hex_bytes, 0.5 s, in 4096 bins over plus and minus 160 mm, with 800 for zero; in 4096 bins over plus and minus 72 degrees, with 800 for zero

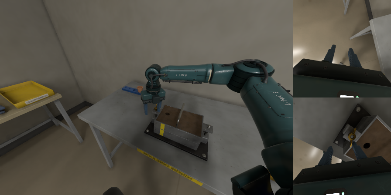R 31 346 398, 0 100 0, 95 0 32, 61. L -512 233 148, -24 90 37, 83 -1 55, 41. Base. Camera 478, 0 55 84, 100 0 0

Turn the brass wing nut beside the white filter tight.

9FE7947FF80280275B74A800800800800800800A14800800800
